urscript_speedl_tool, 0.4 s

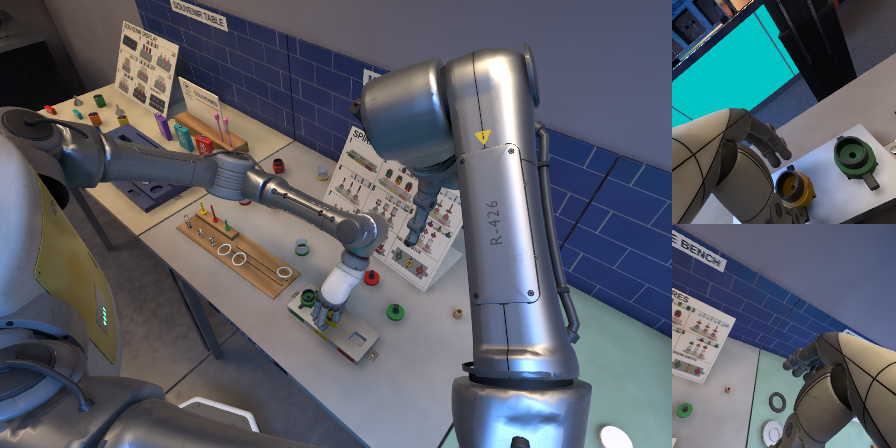R 154 392 391, 0 100 0, 87 0 49, 104, tips 9 -10 133, 25 112 135, 7 113 135, -11 113 131. L -6 830 511, -1 100 -1, 59 1 81, 55, tips 13 -15 134, 26 -86 135, 7 -86 135, -11 -43 71. Base. Camera 892, 0 72 70, 100 -1 0

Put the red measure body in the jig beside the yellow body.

speedl(in_tool([-0.001, 0.000, 0.000, 0.00, 0.00, 0.00]), a=5) # right
rq_move(0) # right
set_thumb([0.000, 0.000, 0.000]) # right
set_index([0.000, 0.000, 0.000]) # right
set_middle([0.000, 0.000, 0.000]) # right
set_ring([0.000, 0.000, 0.000]) # right
speedl(in_tool([0.085, 0.064, -0.096, 0.00, 0.00, -0.37]), a=5) # left
rq_move(119) # left
set_thumb([0.000, 0.000, 0.000]) # left
set_index([0.000, 0.000, 0.000]) # left
set_middle([0.000, 0.000, 0.000]) # left
set_ring([0.000, 0.000, 0.000]) # left
set_base([0.000, 0.000, 0.000])
